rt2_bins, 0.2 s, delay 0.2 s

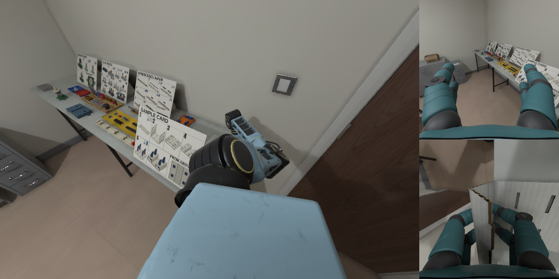R -25 -639 30, -34 15 -93, 85 -37 -37, 0, tips 18 -6 130, 19 6 129, -19 6 129, -19 -6 131. L 453 142 517, 62 -78 -7, -78 -62 -6, 112, tips 19 66 131, 19 -66 131, -19 -66 131, -19 66 131. Base. Head -80 44. Camera 65 -80 642, 13 -71 -69, -98 -18 0

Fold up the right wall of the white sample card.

0 125 129 128 114 97 129 255 128 128 128 128 128 128 128 128 128 128 128 128 129 127 128 128 128 128 0 128 128 128 128 128 128 128 128 128 128 128 128 128 128 128 128 128
